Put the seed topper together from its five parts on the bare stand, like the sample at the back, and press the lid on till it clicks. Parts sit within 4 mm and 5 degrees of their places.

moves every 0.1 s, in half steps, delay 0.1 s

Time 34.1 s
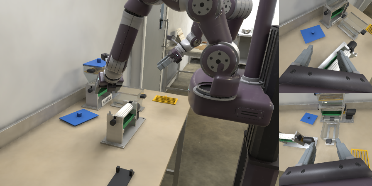C519 R535576572427568508510500599060e588476536 L472591501479570568595500530074e512488448

R572480562500540500500 L543510606500526500500
R571480560500540500500 L546512604503526501500
R572480558502540499500 L550514602503526501496
R570480554502540499500 L554514598500526500500
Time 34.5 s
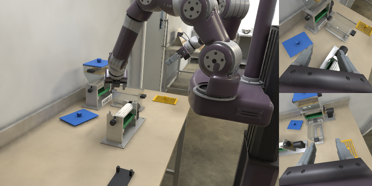C519 R549572586431567527537501593060e593473535 L480594523492570571599500511074e513493461

R567480549500536500500 L558514596500526500500
R555484537500528500500 L563514593502524499500
R537490524502520499500 L567514592502524499500
R520492512502512499500 L570516590501524502500
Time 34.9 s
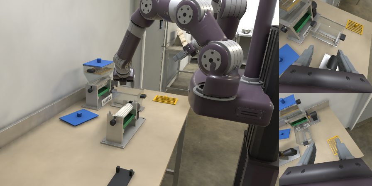C519 R563568596441567544560501580060e596471533 L493598546507571570600499491070e518502476

L571516587501524502496
L569514582502522499500
L563514576502520499500
L551510560503516501500
